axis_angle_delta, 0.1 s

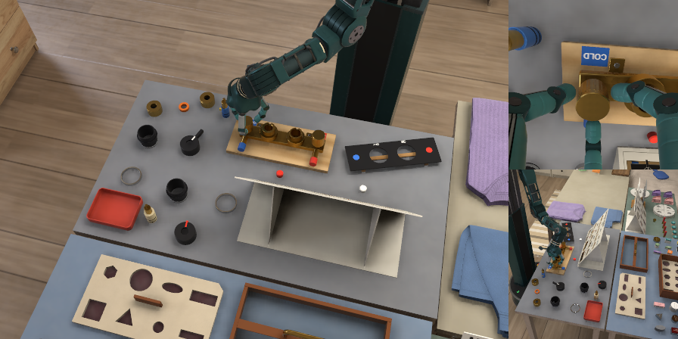R 382 -232 73, -1 0 -100, 27 96 0, 44, tips 0 -30 152, 26 15 152, -26 15 152. Base. Camera 1197 227 1321, -46 -25 -85, -43 90 -3

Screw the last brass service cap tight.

position: 0.0 -0.1 -0.1; rotation: 0.01 0.00 1.00 22.5; gripper: 4.4; thumb: 0.0 0.0 0.0; index: 0.1 0.0 0.0; middle: 0.1 -0.1 0.0
base: 0.0 0.0 0.0
